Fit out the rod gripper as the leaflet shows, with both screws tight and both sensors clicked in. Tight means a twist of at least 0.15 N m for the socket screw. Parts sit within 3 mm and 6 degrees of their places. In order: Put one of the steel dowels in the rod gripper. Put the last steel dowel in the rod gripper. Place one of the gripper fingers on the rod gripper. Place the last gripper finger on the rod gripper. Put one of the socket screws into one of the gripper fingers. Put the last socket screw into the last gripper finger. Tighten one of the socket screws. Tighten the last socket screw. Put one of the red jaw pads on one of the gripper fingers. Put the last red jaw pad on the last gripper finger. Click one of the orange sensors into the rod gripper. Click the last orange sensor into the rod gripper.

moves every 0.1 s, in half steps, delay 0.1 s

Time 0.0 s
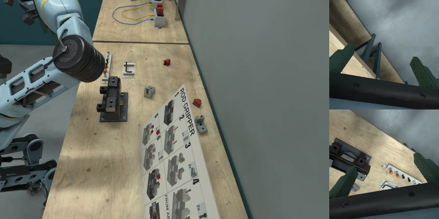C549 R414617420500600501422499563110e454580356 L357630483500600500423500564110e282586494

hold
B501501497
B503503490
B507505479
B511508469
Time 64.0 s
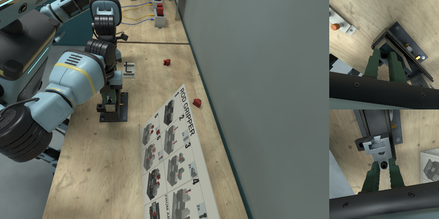C549 R460643380500600500597500522019e432595308 L455644421500600500568500427019e437582496

R500500500500388500500 L500500500499386501500
R500500500499424501500 L500500500500424500500
R500502500499468501500 L500498500500468500500
L501500501500494500500
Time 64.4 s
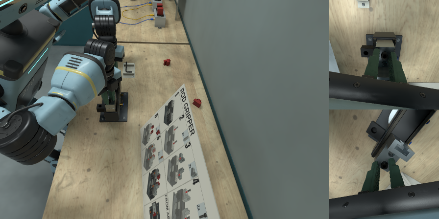C549 R460643380500600500556500583019e433599308 L455644421500600500600500493019e435578495

hold
L500500500
hold
R500498500500500500488 L500500500500500500488
hold
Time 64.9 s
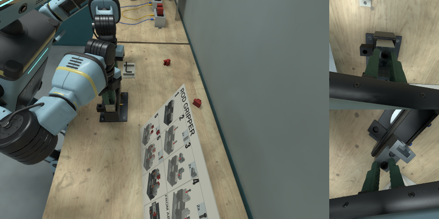C549 R460643380500600500554500584019e433599308 L455644421500600500600500496019e435578495

R500500500
hold
R500500500500518500500 L500500500500518500500
R500500500500562500500e496486498 L500500500500562500500e506510503
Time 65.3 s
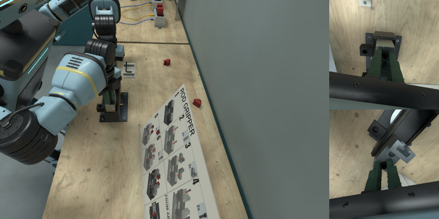C549 R460643380500600500554500584012e433599308 L455644421500600500600500496012e435578495

R500500500500600500500 L500500500500600500500
R500500500500614500500 L500500500501614499500
R500500500499616499500e492480497 L500502500501616499500
R500500500499616499500 L500502500500616500500
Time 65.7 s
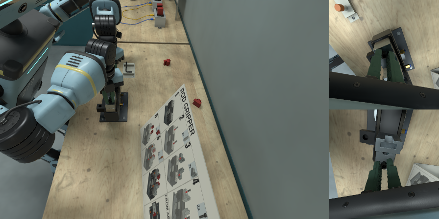C549 R460643380499600500593501537012e432596308 L455644421500600500578500438012e437582496

R500500500499616499500 L500502500500616500500
R500500500499614499500e492478500 L500502500500616500500e510522502
R499500499499616499500 L500502500501616499500
R499500499499616499500 L500502500501614499500
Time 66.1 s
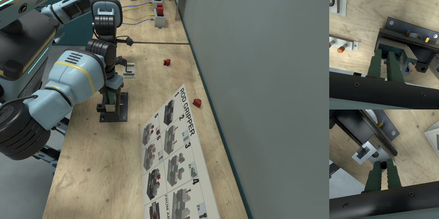C549 R460643380500600500588500453012e431592308 L455644421500600500503500400012e440588497

R497500500500616500500e491478502 L500502500500614500500
R499500501499616499500 L500502500500616500500
R499500501499616499500 L500502500501616499500e507520499
R499500501500614500500 L500502500501616499500
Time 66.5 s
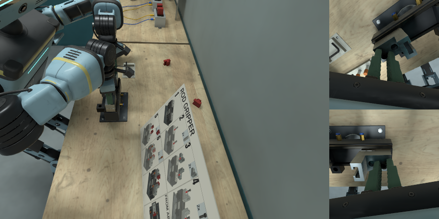C549 R460643380500600500521500402012e429587309 L455644421500600500426500432012e442593498

R497500500500614500500e488472505 L500502500500616500500
R499500501500616500500 L500502500501616501500
R499500501499616501500 L500502500500616500500e506518495
R499500501499616501500 L500502500500616500500
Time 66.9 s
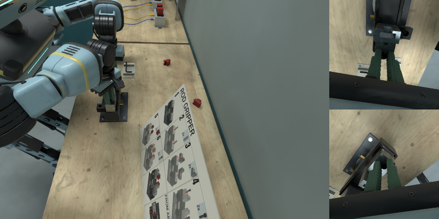C549 R460643380501600500440501420012e427582310 L455644421500600500401500513012e443598497

R499500501500616500500e487468512 L500502500500616500500
R499500501500616500500 L500502500501616499500
R499500501500596500500 L500502500500598500500
R499500501500554500500 L499502501500554500500
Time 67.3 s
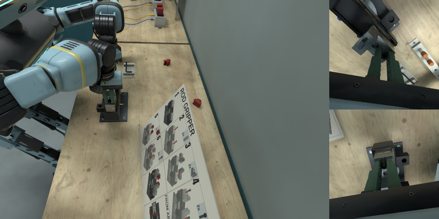C549 R460643380500600500400500494012e424576312 L455644421500600500445500584012e444602497

hold
hold
R499500501500500500510 L499502501500500500510
R499500501500500500507 L499502501500500500507
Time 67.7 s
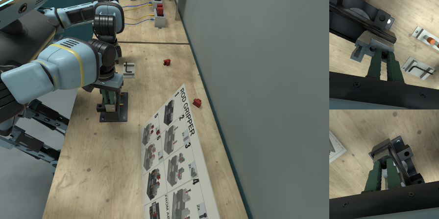C549 R460643380500600500402500518012e423574313 L455644421500600500467500594012e445603497

L500500500
hold
R501500499500496500500 L501500499500496500500
R501500499500460500500 L500500500500460500500e497488500
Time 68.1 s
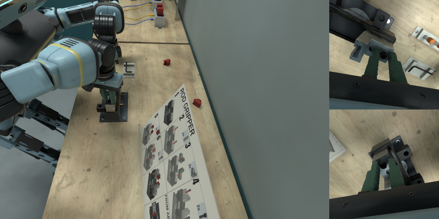C549 R460643380500600500402500518019e423574313 L455644422500600500467500594019e445603497

R500500500500414500500 L500500500500416500500
R500500500500390500500e513526491 L500500500500392500500
R500500500500386500500 L500498500500384500500
R500500500500384500500 L500500500499382501500
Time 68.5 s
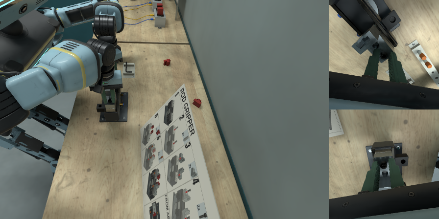C549 R460643380500600500406500466019e425578311 L455644421500600500425500566019e444601497

R500502500499384501500e510524493 L500500500499384501500e494480503
R500500500500386500500 L500500500500386500500
R500500500501384501500 L500500500500384500500
R501500499501384501500 L499500499500384500500e493478501
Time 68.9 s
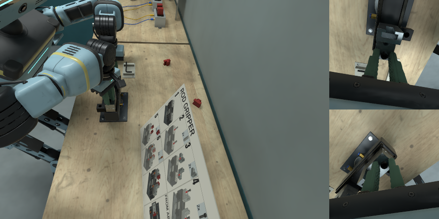C549 R460643380500600500464500407019e427584309 L455644422500600500401500485019e443596497

R500500500500384500500e507520496 L500500500500384500500
R500500500500384500500 L500498500499384499500
R500500500500384500500 L500500500499384499500
R500500500501384501500e506518497 L500500500499384501500e490474498
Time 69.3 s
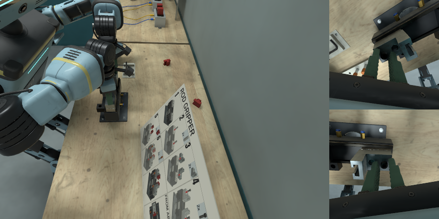C549 R460643380500600500548500412019e429589308 L455644421500600500448500415019e441592497

R500502500501384501500 L500500500499384501500
R500500500500386500500 L500498500500386500500
R500500500500384500500e507520499 L499500499500386500500
R500500500500384500500 L500500500500384500500
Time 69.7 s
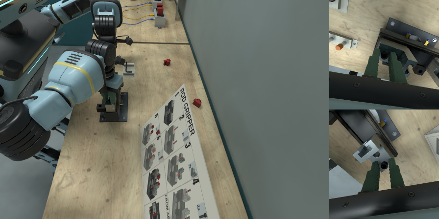C549 R460643380500600500598500480019e431594308 L455644421500600500531500405019e439586497

R500500500501384501500 L500500500499384501500e486468494
R500502500501384501500 L500500500499384501500
R500500500500388500500e504512502 L500498500500388500500
R500500500500424500500 L500500500500424500500
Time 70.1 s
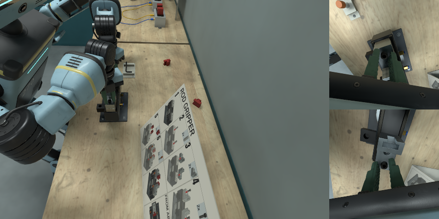C549 R460643380500600500579500561019e432598308 L455644421500600500593500462019e436580496

R500498500500468500500 L500500500500468500500
R500500500
hold
R500502500500500500488 L500500500500502500488
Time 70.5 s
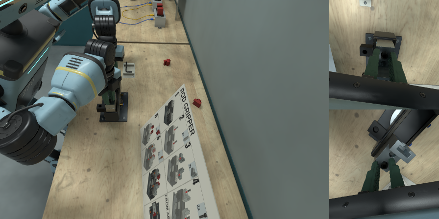C549 R460643380500600500553500585019e433599308 L455644421500600500600500496019e435577495

hold
R500500500
hold
R500500500500504500500 L500500500500502500500
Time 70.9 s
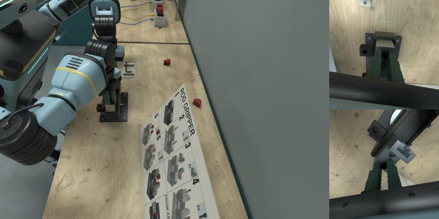C549 R460643380500600500553500585012e433599308 L455644421500600500600500495012e435578495

R500500500500540500500 L500500500500538500500
R500500500500586500500 L500500500500584500500
R500500500500610500500e494482500 L500500500500610500500
R500500500499616499500 L500500500500616500500
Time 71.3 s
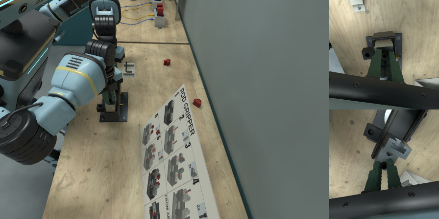C549 R460643380500600500577500564012e432598308 L455644421500600500594500466012e436580496

R500500500497616500500 L500500500500616500500e511524503
R500500500500614500500 L500500500501616499500
R499500499500616500500e490476498 L500500500501616499500
R499500499499616499500 L500500500500616500500
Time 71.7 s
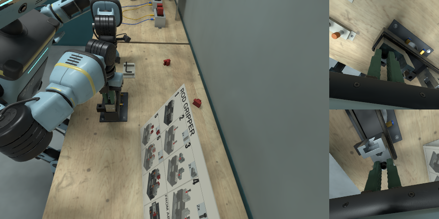C549 R460643380500600500599500484012e431594308 L455644421500600500535500406012e439586497

R499500499499616499500 L500500500500616500500
R499500499500616500500 L500500500501616499500e507520502
R497500500500616500500e491474505 L500500500500616500500
R497500500499616501500 L500502500500616500500
